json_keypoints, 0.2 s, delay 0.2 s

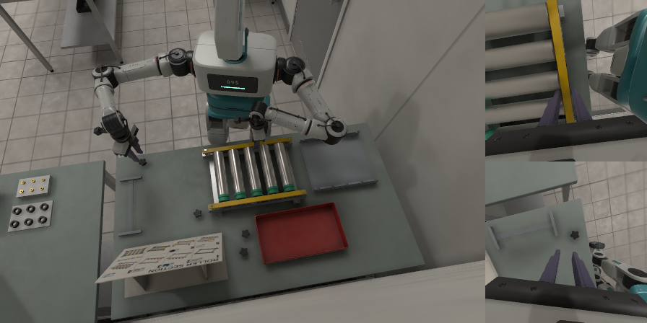R 419 -389 1018, -1 0 -100, -99 11 1, 30. L 262 112 942, 0 -2 -100, -96 -26 0, 28. Base. Camera 931 135 2127, -43 -5 -90, -11 99 -1
{"right": {"points": [420.2, -389.2, 1138.0, 444.2, -392.0, 1017.9, 394.5, -386.6, 1018.2]}, "left": {"points": [261.7, 113.7, 1061.8, 239.1, 105.2, 941.8, 285.2, 117.9, 941.8]}, "base": [0.0, 0.0, 0.000]}

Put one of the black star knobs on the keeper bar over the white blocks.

{"right": {"points": [418.7, -390.8, 1135.0, 445.3, -393.1, 1014.8, 390.4, -388.6, 1015.2]}, "left": {"points": [264.2, 114.0, 1066.2, 238.9, 104.7, 946.1, 291.3, 119.3, 946.3]}}
